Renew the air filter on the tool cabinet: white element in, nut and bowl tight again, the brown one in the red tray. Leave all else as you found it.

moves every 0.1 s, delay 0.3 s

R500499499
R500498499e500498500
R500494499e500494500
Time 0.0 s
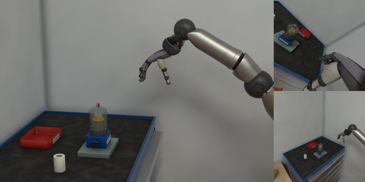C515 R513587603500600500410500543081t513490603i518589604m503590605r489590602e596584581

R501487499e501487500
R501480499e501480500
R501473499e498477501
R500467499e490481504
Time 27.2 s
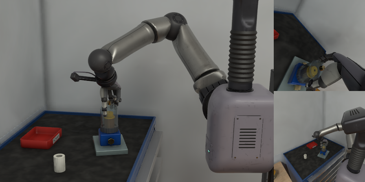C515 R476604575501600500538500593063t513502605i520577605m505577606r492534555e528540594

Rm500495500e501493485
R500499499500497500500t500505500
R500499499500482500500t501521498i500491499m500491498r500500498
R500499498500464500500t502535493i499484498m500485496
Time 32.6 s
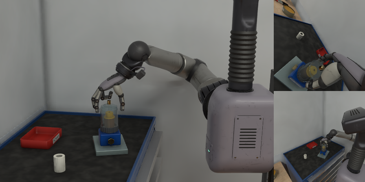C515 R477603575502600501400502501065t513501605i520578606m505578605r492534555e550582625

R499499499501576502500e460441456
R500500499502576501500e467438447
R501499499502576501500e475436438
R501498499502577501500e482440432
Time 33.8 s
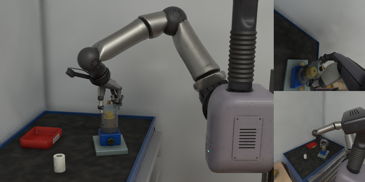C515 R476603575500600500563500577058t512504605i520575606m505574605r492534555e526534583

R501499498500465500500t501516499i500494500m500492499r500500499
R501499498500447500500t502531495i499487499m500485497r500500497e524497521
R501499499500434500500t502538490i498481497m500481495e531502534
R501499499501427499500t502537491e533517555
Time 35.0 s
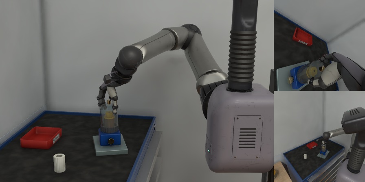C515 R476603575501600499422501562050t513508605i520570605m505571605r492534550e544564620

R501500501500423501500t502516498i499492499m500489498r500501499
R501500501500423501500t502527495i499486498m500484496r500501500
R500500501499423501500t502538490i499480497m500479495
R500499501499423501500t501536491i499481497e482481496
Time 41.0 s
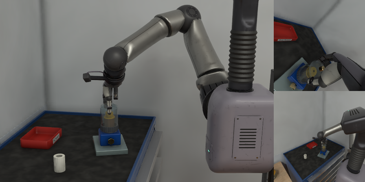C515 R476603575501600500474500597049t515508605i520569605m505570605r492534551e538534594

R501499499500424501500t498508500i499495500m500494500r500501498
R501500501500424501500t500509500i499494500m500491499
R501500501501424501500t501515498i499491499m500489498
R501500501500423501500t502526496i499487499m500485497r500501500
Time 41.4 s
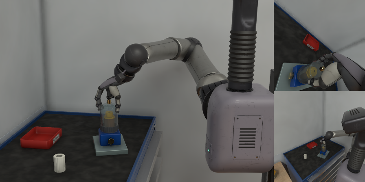C515 R476602574501600499411501545051t511508604i520570605m505572605r492534549e545563620

R501500501500423501500t503538490i499481497m500479495
R500500501499422501500t502536490m500480495r500501499
R500499501499422500500t501534491i498482497m500481495e482481496
R499499501499423500500t500530493i498484498m500483497
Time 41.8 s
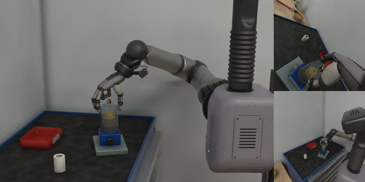C515 R476602575501600501406502465050t513508605i520570605m505571605r492535548e552585626

R499499500499423499500t499524496i498487499m500486498
R499498500498422499500t499517497i499490499m500489498
R499498499499422499500t498512499i499492500m500491499
R499497499499422499500t498508499i499494500m500493499
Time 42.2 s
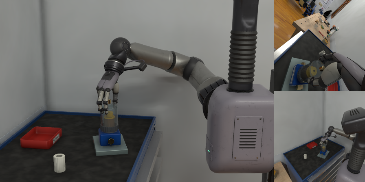C515 R477602575500600502463502407049t514509605i520570605m505571605r492536547e548582625

R499496499500422499500t498507500
R499495499500426499500t498511499i499492500m500490499
R499496498500445498500t500520498i499489499m500487498r500500501
R500497498t502531493i499484498m500482496
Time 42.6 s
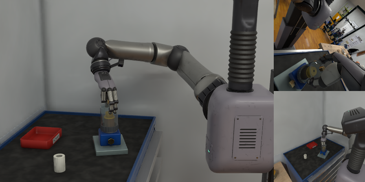C515 R476602575499600501544501410051t513508605i520571605m505572605r492536547e534570619

R501498498500486499500t503537491i499482497m500480495
Rt503536491i499483497m500481495
Rt502532493i498485498m500483496r500500499
Rt502527495i498488498m500486497
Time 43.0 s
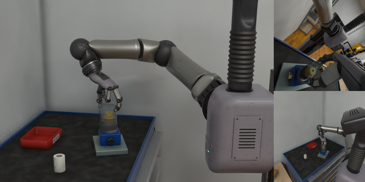C515 R476601575500600500585500448050t512508605i520569605m505570605r492536548e523565611

R500497499500502500500t501520497i498491499m500489498
R501486499500510500500t502519497i499492499m500490498
R501472499500522500500t502518498
R501458498500538501500
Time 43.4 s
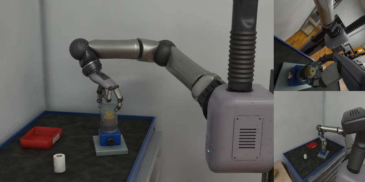C515 R476601575500600500587500450050t512508605i520569605m506570605r492536547e522564610

R501450495500551501500t501518498i499492499
R501459482500560500500t501517498i499493499
R502474466500565500500m500491498
R501491450499567500500
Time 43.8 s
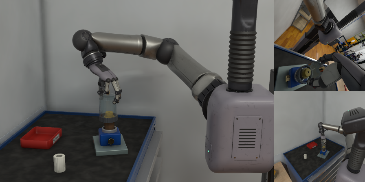C515 R476591575499600500566501425050t513507605i520569605m506570605r492536547e527562612

R501503440499568500500
R501513439498568501500e524504511
R501520443498568501500e517504508
R501530453498567502500e510505506
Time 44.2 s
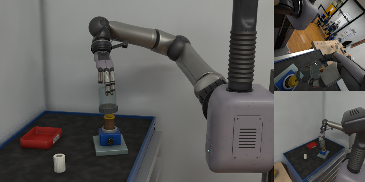C515 R476585565500600502510502400050t513507604i520569605m506570605r492536547e534561615

R501537464498565502500e505497500
R501547476498564503500e500492496
R501554485499563503500e488493493
R501554492499558503500e479492489
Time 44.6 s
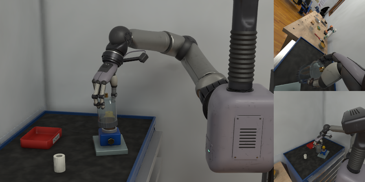C515 R476592549501600503440503420050t513507604i520569605m506570605r492536547e540562618

R500549496499551503500e473489483
R499539498499537503500
R500529498t501514499i499494500m500492499
R501518498499510501500t500506500i500498500m500497500
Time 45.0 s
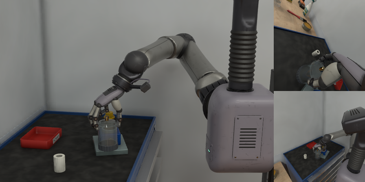C515 R477608545501600502403502474050t513507604i520569605m506570605r492536547e538559616

R501508499t500499500i500501500m500501500
Rt500498500i500502500m500502500
Rt500497500i500503500m500503500
Rt500496500i500504500m500504500
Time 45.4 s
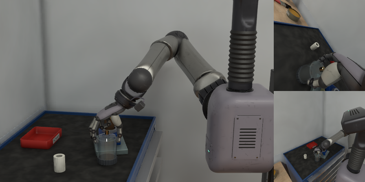C515 R476618544500600500400500499052t513506604i520570605m506571606r492536547e532557612

Rt500491500i500510500m500509500r500499503
Rt500493500r500498505
Rr500498506
Rr500499505
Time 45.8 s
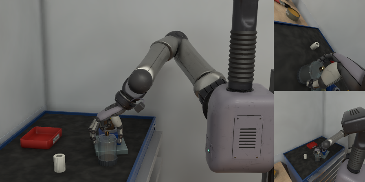C515 R476618544500600500400500500059t513503605i520574605m506575606r492536547e531557612

Rr500500504
hold
hold
R500485499500519500500t500502500i499498500
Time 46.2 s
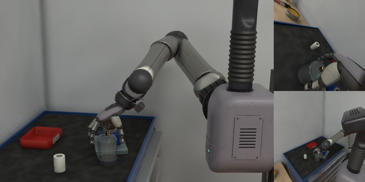C515 R476618544500600500400500500073t513496604i520581605m506581605r492534553e531557612

R500471499500539500500t500507501i499496501m499497500r500500499
R500458502500557500500t500507500i500492500m500493500r500500501
R500455506501567501500t500511500i500488500m500488500e490455452
R501458520501571501500t500509500m500488500r500500501e495465459
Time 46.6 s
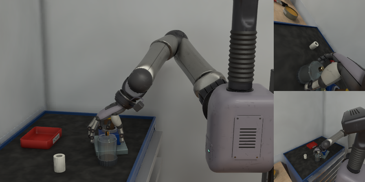C515 R476616545500600500400500508071t513497605i520580605m506581605r492534555e531556611

R501465534501573501500t499510500i500496500m500490500e498476470
R501473547500574500500t499503500i500495500m500495500e500485482
R501480553500574500500t500503500m500497500e498493490
R501488556501574500500t500499500i500499500e499493491
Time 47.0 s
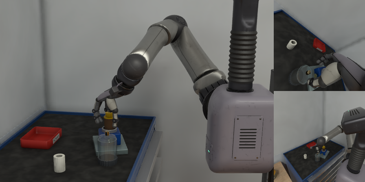C515 R476603548500600500429500571048t513509605i520569605m505569606r492534556e528542598

R501495556501574499500t500505499i500498500m500496499r500500499e502486481
R501505546501573499500t500502500i500499500m500499500e500479464
R501512532501568500500t500504499i500496499m500498499e495477453
R500511517502549501500t500499500i500499500m500502500e494484460
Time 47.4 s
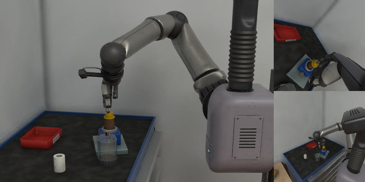C515 R476597564500600499501501600041t513512605i520566605m505565606r492534556e528539593

Rt500499500r500500501e495491475
R500502503501512501500t500499500i500502500
Ri500501500
hold
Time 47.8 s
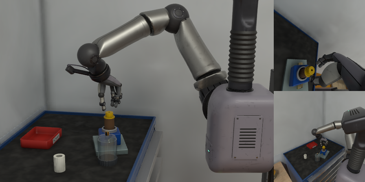C515 R476601574500600500563500577037t513515604i520563605m505564605r492534555e527533582

hold
R500508498500509500500e495499490
R500516498500517500500t500507500i500497500m500497500r500500499e491499481
R500516499500517500500t500503500e491498478
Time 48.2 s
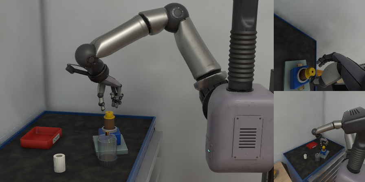C515 R476601575500600500568500573038t513514604i520565605m505565605r492534556e527532579

Rt500511500i500489500m500489500e495498482
Rt500506499i500497500m500497500
Rt502520494i499490498m499491497r500500498e500497489
R501499499500501500500t500498500i500495500m500495500r500500501
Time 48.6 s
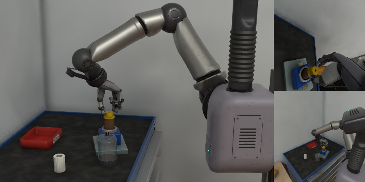C515 R476605575500600500578500563032t513518604i520562605m505562605r492534555e525531575

Ri500496501m500496501r500500501
Rt500509498i500496499m500497499r500500501
Rt502526490i498491496m499491495r500500497
Rt504536483i498486494m499487493
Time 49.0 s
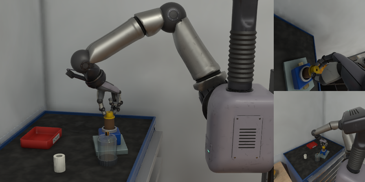C515 R476606575500600500580500560021t513522604i520555606m505555605r492534555e524531571

hold
R502499499500499500500t504533484i498484494m500484493r500500498
R503499499500493500500m500483493r500500498
R502499499500486500500r500500498
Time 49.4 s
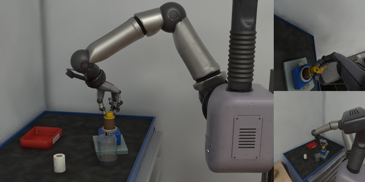C515 R476606575500600500580500560017t513526603i520554605m504555604r492534553e524531571

R502499499500480500500m500484493r500500498
R502499499500478500500t502531485m500485493r500500498
R502499499500483500500t501530486i498486495m500486494r500500498
Rt500529487i498487495m500487494r500501498
